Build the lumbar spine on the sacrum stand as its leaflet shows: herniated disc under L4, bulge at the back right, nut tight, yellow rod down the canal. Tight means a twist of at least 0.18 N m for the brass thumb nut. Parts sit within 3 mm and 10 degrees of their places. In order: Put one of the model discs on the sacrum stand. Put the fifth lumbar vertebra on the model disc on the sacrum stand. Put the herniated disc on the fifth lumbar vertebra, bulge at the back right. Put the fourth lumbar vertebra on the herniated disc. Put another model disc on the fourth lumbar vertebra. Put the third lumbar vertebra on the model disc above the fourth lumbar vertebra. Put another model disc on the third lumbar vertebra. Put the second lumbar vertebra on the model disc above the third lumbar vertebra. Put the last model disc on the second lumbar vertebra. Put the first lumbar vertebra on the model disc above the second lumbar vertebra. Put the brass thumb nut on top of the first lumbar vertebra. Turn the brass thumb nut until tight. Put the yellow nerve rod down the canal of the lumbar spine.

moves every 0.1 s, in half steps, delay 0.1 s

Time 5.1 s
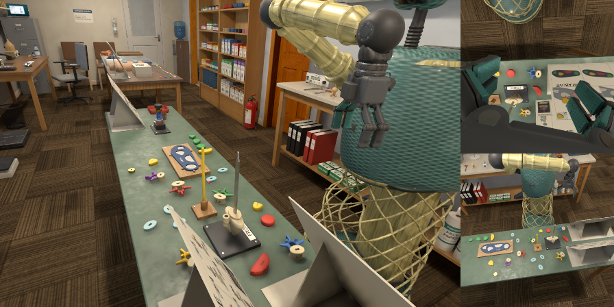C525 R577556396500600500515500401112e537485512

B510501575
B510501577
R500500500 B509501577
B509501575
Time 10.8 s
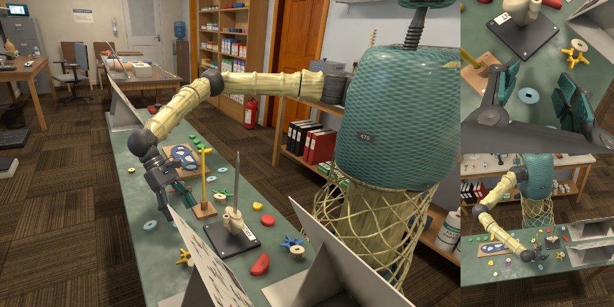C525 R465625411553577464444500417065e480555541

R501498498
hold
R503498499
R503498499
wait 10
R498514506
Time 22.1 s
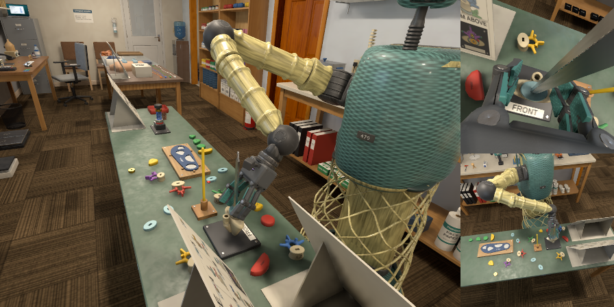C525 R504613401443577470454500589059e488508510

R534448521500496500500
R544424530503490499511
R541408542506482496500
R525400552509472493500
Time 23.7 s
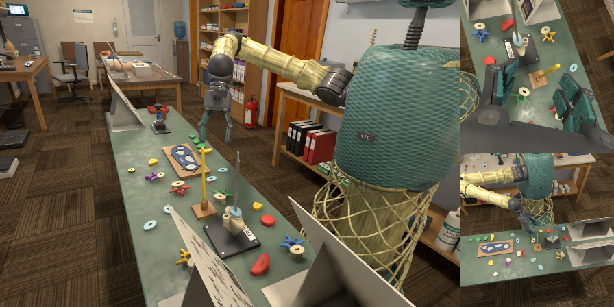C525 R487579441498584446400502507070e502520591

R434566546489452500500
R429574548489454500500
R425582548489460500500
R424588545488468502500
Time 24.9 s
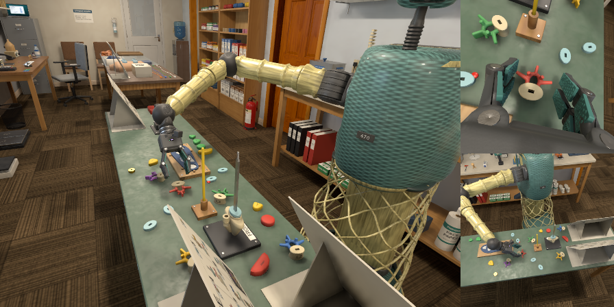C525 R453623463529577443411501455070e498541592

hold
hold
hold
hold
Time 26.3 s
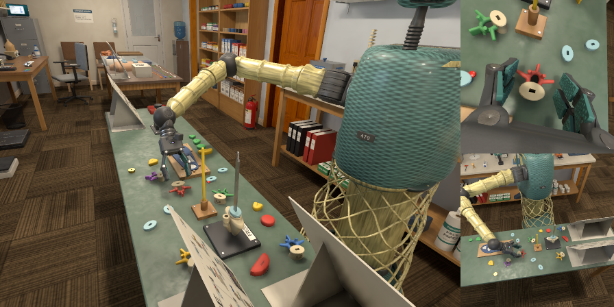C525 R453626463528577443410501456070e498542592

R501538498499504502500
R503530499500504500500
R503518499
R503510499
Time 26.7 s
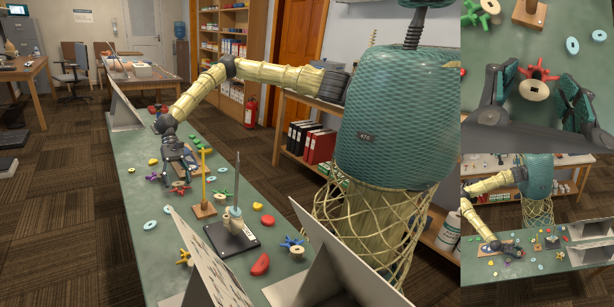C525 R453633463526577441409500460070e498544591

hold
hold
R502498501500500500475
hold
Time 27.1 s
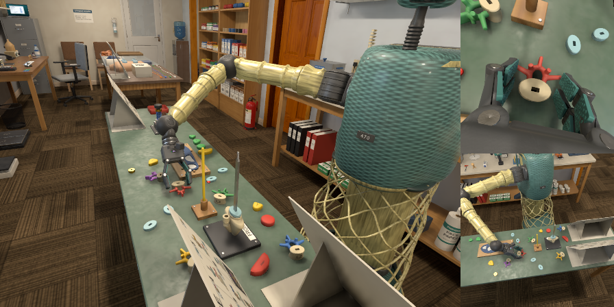C525 R453634463526577441408500460070e498544591

R501500498
R501500498
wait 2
R500500500500500500490
R501496498
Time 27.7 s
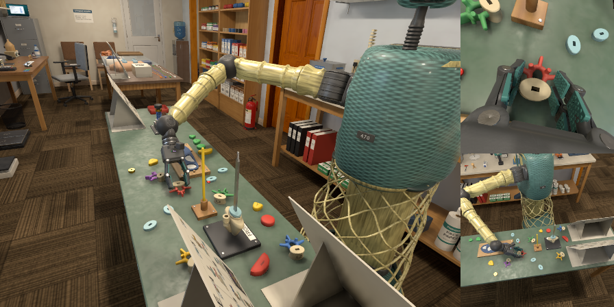C525 R453634463526577441408500460051e498544591

R503474497
R505448493
R509420480500506500500
R511400464500512500500
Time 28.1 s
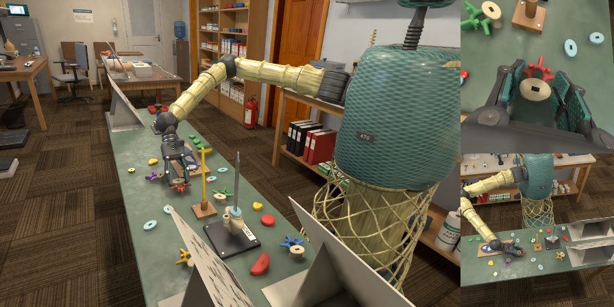C525 R454631463526577441408500460051e498543592

R518390453500522500500
R524388449500532500500
R526388446500540500500
R526390444498544499500
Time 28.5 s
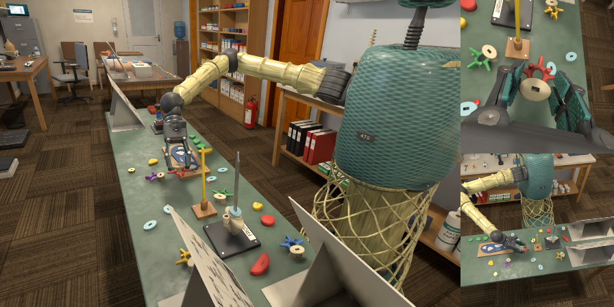C525 R457607453516577438403500475051e500536594

R527400447498546499500
R530410452500548500500
R529414454500548500500e503436477
R526418455500548500500e501434468
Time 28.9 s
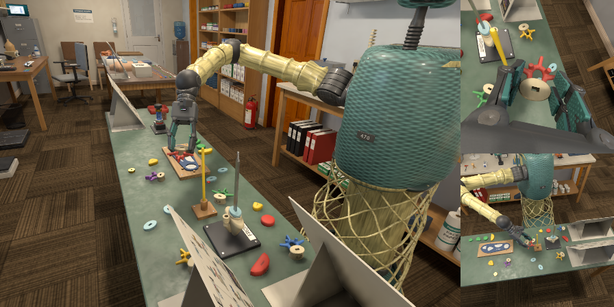C525 R462585442494577436400500509051e502524593

R525420456500548500500
R529418454500550500500
R534416452500552500500
R543414447500554500500
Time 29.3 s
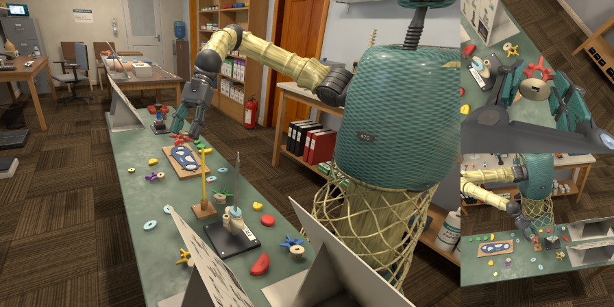C525 R467570434474577441408500540051e502508584

R551416442500554500500
R565428436500550500500
R576442430500546500500e523398375
R589468430500540500500
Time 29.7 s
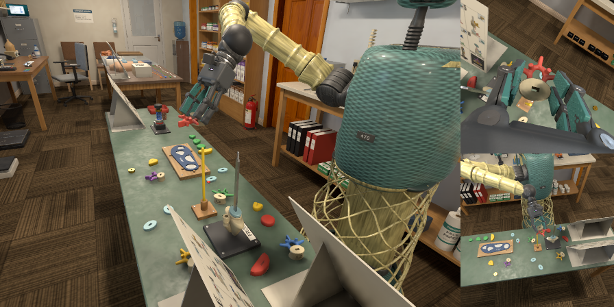C525 R479550421452576457433500575051e505484564

R597498433501534498500
R591526441500522500500
R573546451500512500500
R546558470
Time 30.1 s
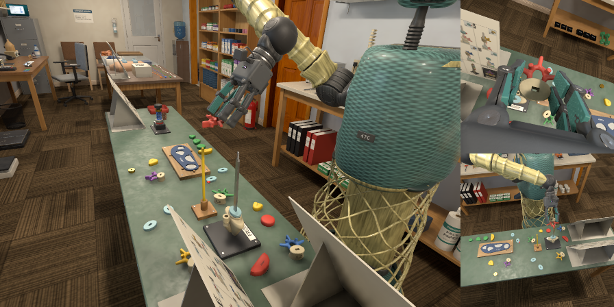C525 R496547408443576470453500588051e511468536

R523558486501502498500
R511542496
R504526500
R502512501
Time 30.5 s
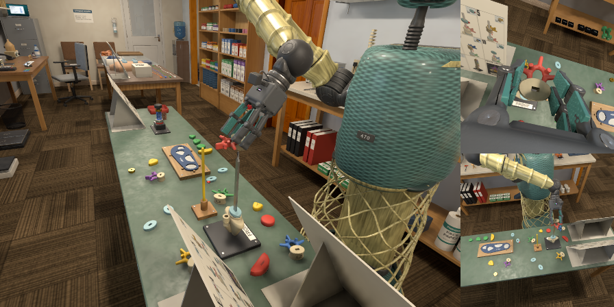C525 R505560402442577472457500590051e510468525

hold
hold
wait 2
R500502500500502500500
R498506499
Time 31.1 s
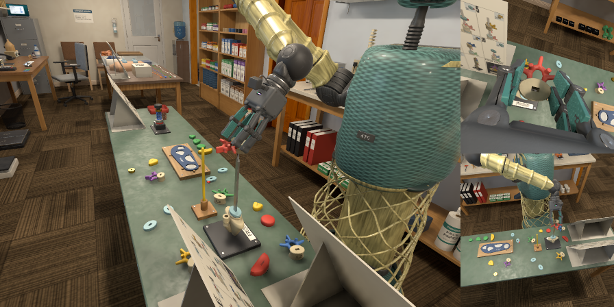C525 R505561402442577472456500590051e510468524

R498510499
R500512500
R503512499
R503510499
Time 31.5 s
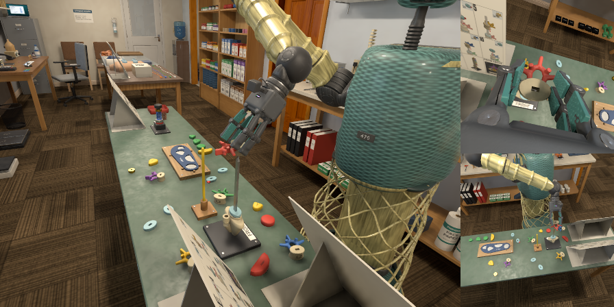C525 R504563402442577473457500590051e509469523

R501506498
hold
hold
R500508500
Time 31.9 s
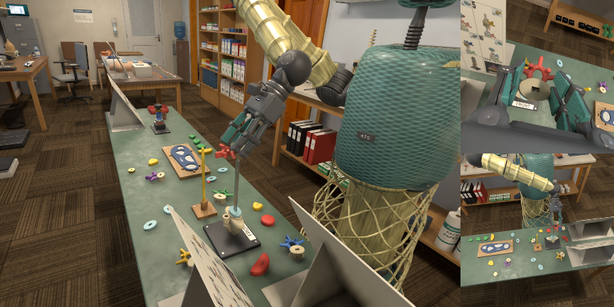C525 R504565402442577473457500590051e509469522

R500518500
R500524500
R501526498
R501536498
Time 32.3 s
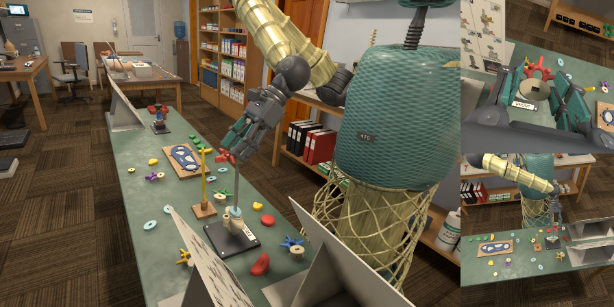C525 R504569402442577473457500590051e508470521

R501550498
R501566498
R501576498
R502582501
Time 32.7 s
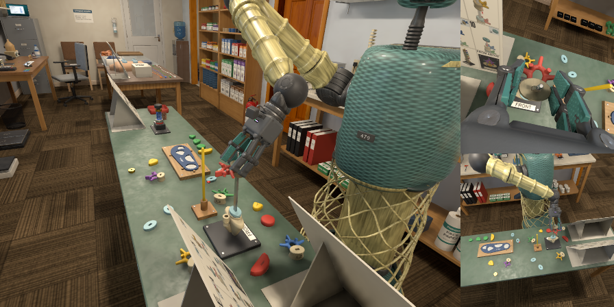C525 R504578402442577473457500590051e505474516

R501584503
R502586501
R502582501
R500570500
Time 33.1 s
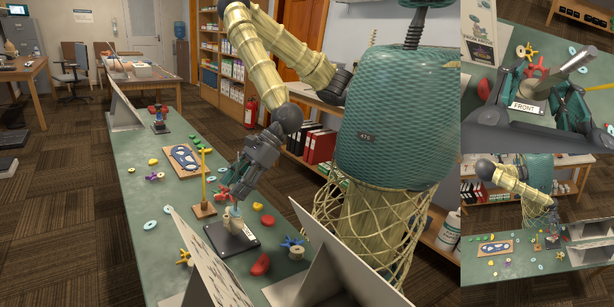C525 R505597402442577473457500590051e500483508

R500554500
R502534501
R502516501
R500504500
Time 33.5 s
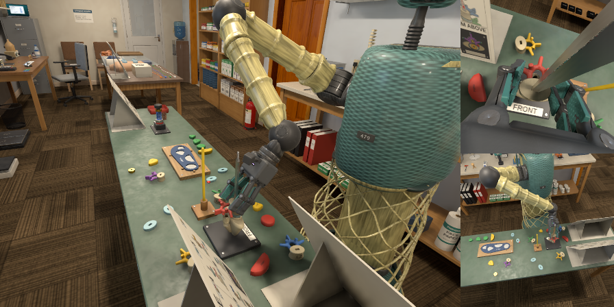C525 R504609402442577473457500590051e497490503

R500504500500500500500
hold
hold
R500500500
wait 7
R500500500500500500514
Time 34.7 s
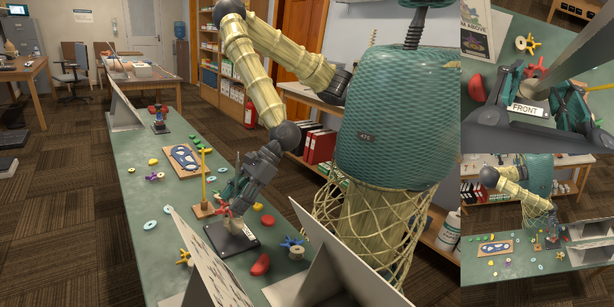C525 R505609402442577472457500590051e497491503

R501502498500500500513
R501504498
hold
hold
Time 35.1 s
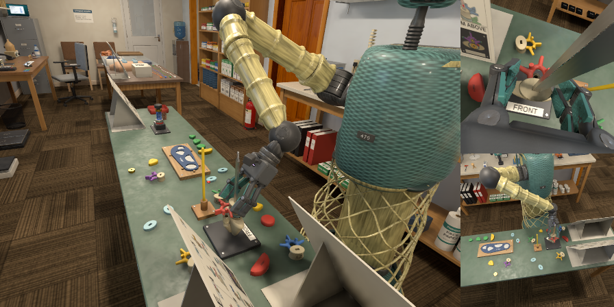C525 R505610402442577472457500590064e497491502

hold
R504494502
R515480506
R528462516502498501500
R538444534511488500500
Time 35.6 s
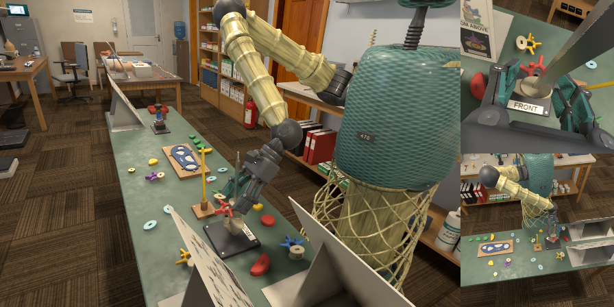C525 R507607403442577472457500590064e497490503

R538432549520474498487
R527434564531458494500
R514444574536448492500
R503458569536444492500
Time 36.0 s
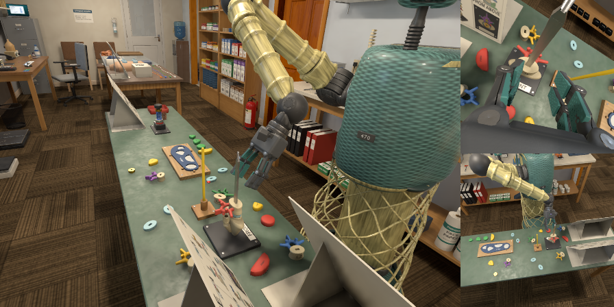C525 R513594414450582473437487577051e503478516

R498468560534444491500
R496478555533444490500e506500592
R493486551529442489500
R490492552527442488500
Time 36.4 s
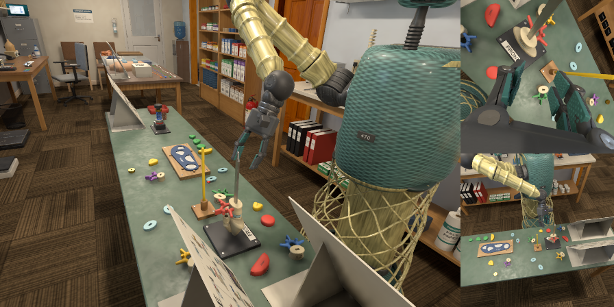C525 R513587427466591477411477540051e507473538

R489494550528440486500
R488498547526438485500
R485502546522436484500e477560564
R482508547521436483500e469578561
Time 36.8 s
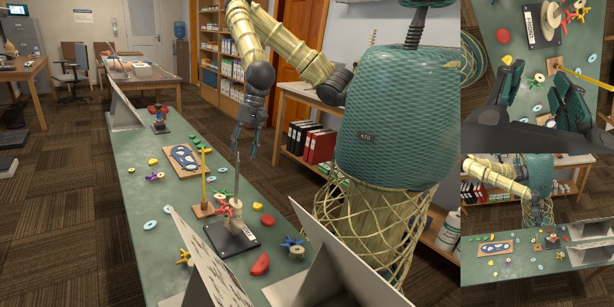C525 R511586438485597483402484492051e505479554

R479512548519434480500e472574549
R482514547518430477500e478562536
R482516547515428476500
R479520548513426475500
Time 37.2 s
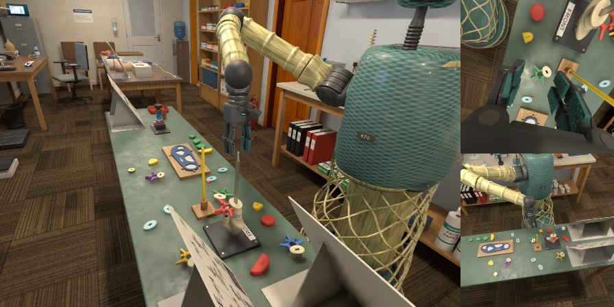C525 R507589448506600494417502444051e500494566

R479524550510424472500
R477526549507424468500
R474526550505426467500
R472528549502428466500
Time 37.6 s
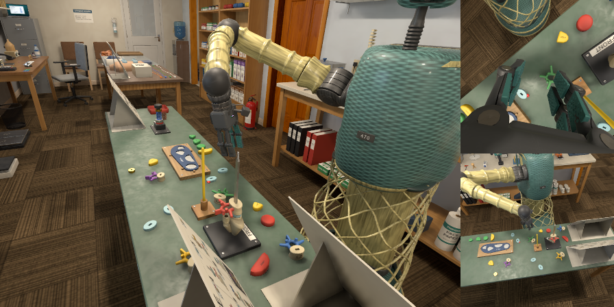C525 R502594459527596509462519409051e496505569

R470530548500428465500
R466534548496430463500
R461538551494434463500
R457544555491436461500
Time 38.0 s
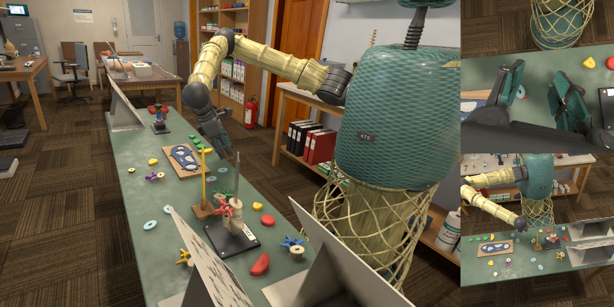C525 R496600470543587525518519404051e493515569

R454554556489444465500
R458566552490456472500
R470572539495468481500
R486570522498482490500
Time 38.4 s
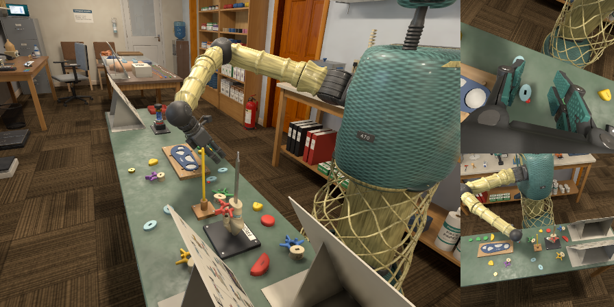C525 R487611480551579535553504415051e490524568

R496560509
R499540502
R500522500
R501508498
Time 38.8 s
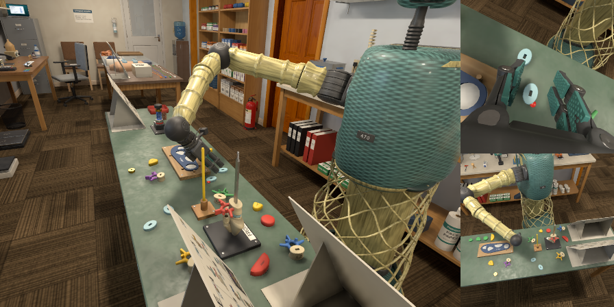C525 R485624483552576539560500420051e488529566

hold
R500500500500500500500
R500500500
R500506500
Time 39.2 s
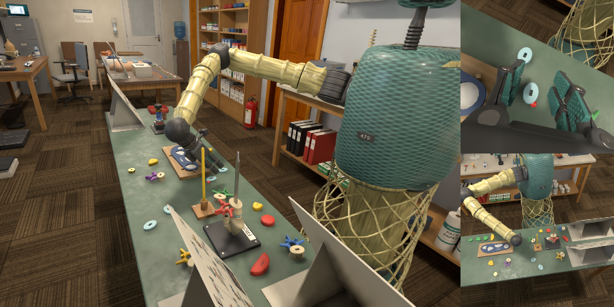C525 R485625483551577538560500420051e488530565

R500518500
R500532500
R501538498500498500500
R503536499
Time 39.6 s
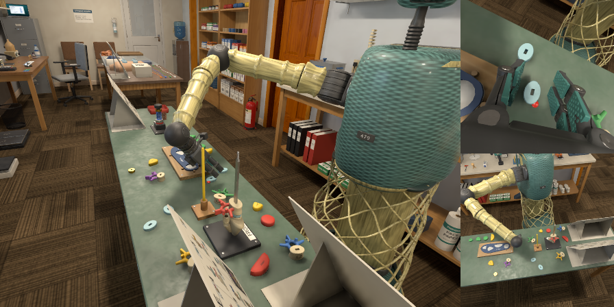C525 R485630483552576539560500420051e487531564

R503526499
R500516500
R500508500
hold
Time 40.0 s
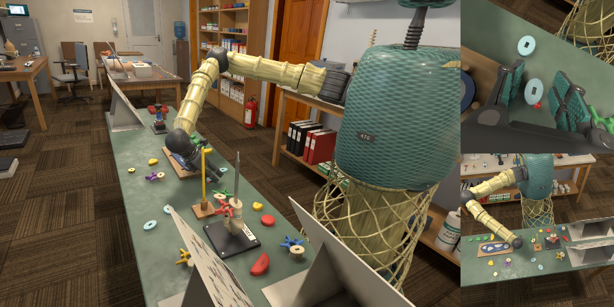C525 R485635483551576539560500420051e486533562

hold
R500498500500500500475
hold
hold
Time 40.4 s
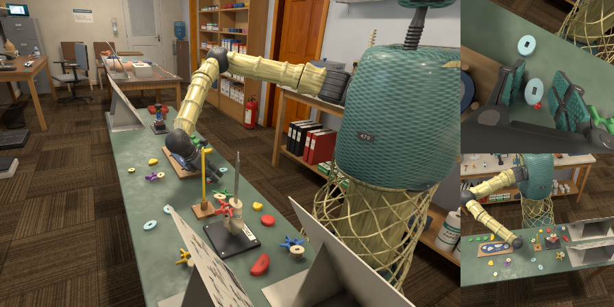C525 R485635483551576539560500420041e486533562

hold
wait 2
R501474498500500500490
R502444494500502500500
R507414488499508502500
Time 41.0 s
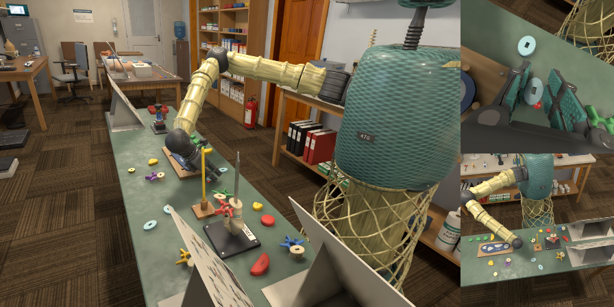C525 R485633483552576539560500420032e486533563

R514396478500514500500
R517388460501526498500
R522390444501538498500
R525398437501546498500
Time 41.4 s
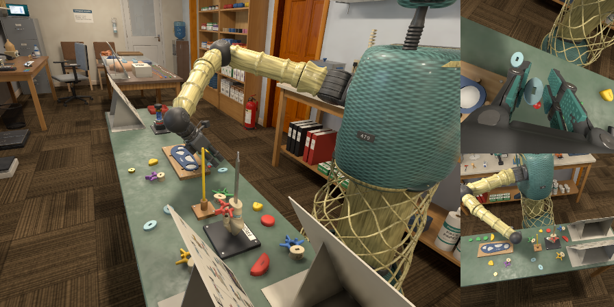C525 R487612478555577532551500414032e489526567

R524402434501552498500
R525406432499558497500
R525408432499562497500
R523410432498564499500
